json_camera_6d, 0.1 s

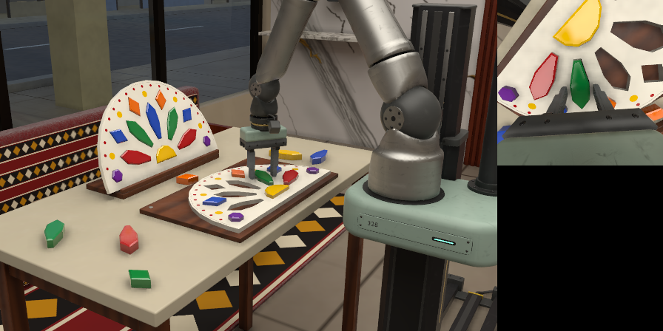R 36 19 1474, -1 95 32, -93 11 -34, 49. Base. Camera 527, 1 -95 -32
{"arm": {"position": [0.036, 0.019, 1.474], "rotation": [0.358, 0.304, -0.883, -0.934, 0.107, -0.342], "gripper": 0.049}, "base": [0.000, 0.000, 0.000]}

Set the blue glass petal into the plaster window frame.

{"arm": {"position": [0.036, 0.019, 1.474], "rotation": [0.358, 0.304, -0.883, -0.934, 0.108, -0.342], "gripper": 0.050}, "base": [0.000, 0.000, 0.000]}
